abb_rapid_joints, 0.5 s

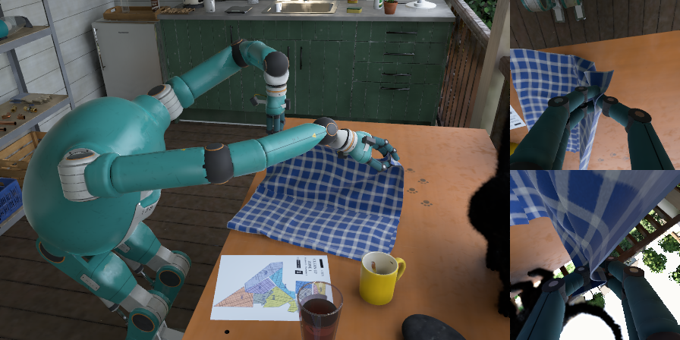R joints 128 21 -81 39 68 -36 -17, 827 118 173, 78 38 -50, -7 84 54, 0, tips 0 -5 145, 12 4 147, -12 3 146. L joints 137 78 -82 108 -68 96 141, 485 202 174, 0 0 -100, 17 99 0, 0, tips 0 7 144, 12 -1 146, -12 0 145. Torso joints 309. Camera 736 -1013 783, -22 83 -50, 97 24 -4
T_ROB_R: MoveAbsJ [128.2,21.0,-80.8,39.3,67.9,-36.4,-17.0], vmax, fine, tool0;
T_ROB_R: g_MoveTo 0.0;
T_ROB_R: Set_thumb [0.0,-5.3,145.3];
T_ROB_R: Set_index [11.5,4.1,146.9];
T_ROB_R: Set_middle [-11.5,3.3,146.1];
T_ROB_L: MoveAbsJ [136.9,77.8,-81.7,107.6,-67.8,95.6,141.1], vmax, fine, tool0;
T_ROB_L: g_MoveTo 0.0;
T_ROB_L: Set_thumb [0.0,7.0,143.9];
T_ROB_L: Set_index [11.5,-0.7,146.2];
T_ROB_L: Set_middle [-11.5,0.0,145.1];
Set_torso [309.0];

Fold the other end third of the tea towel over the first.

T_ROB_R: MoveAbsJ [128.2,22.1,-80.0,39.6,69.8,-39.1,-19.9], vmax, fine, tool0;
T_ROB_R: Set_thumb [0.0,24.8,124.8];
T_ROB_R: Set_index [11.5,-21.1,132.0];
T_ROB_R: Set_middle [-11.5,-19.8,132.6];
T_ROB_L: MoveAbsJ [138.4,73.2,-81.6,108.3,-68.2,97.4,146.5], vmax, fine, tool0;
T_ROB_L: Set_thumb [0.0,-20.2,126.2];
T_ROB_L: Set_index [11.5,21.9,131.9];
T_ROB_L: Set_middle [-11.5,19.5,133.0];
